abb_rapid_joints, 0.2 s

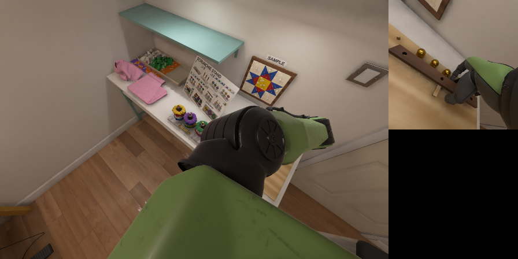R joints -57 44 38 -3 130, -204 -674 792, -11 3 -99, -15 -99 -1, 62, tips 15 15 125, 21 73 125, 4 112 125, -10 41 66. Torso joints 824. Base. Head -58 60. Camera 85 -57 1562, 26 -42 -87, -85 -53 0
MoveAbsJ [-57.2,44.2,38.2,-3.0,129.9], vmax, fine, tool0;
g_MoveTo 61.7;
Set_thumb [15.2,15.4,124.6];
Set_index [20.8,72.6,125.5];
Set_middle [4.0,111.5,125.1];
Set_ring [-9.9,40.6,66.4];
Set_torso [823.6];
Set_base [0.0,0.0,0.0];
Set_head [-58.0,60.1];

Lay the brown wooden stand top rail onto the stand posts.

g_MoveTo 47.4;
Set_thumb [15.3,30.4,125.6];
Set_index [21.7,67.6,126.5];
Set_middle [4.1,111.7,125.0];
Set_ring [-9.9,40.6,66.5];
